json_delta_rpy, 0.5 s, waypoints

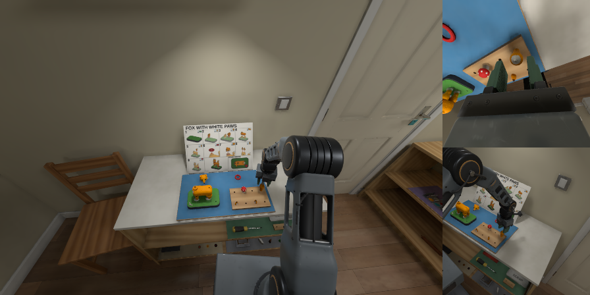R 517 -24 96, 0 0 -100, -19 -98 0, 39. Base. Camera 23 172 761, 75 4 -66, 6 -100 0

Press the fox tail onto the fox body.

{"arm": {"position": {"x": 0.1, "y": 0.1, "z": -37.9}, "rotation": {"roll": 0.4, "pitch": -0.1, "yaw": -0.5}}, "base": {"forward": 0.2, "left": 0.0, "turn_left": 0.0}}
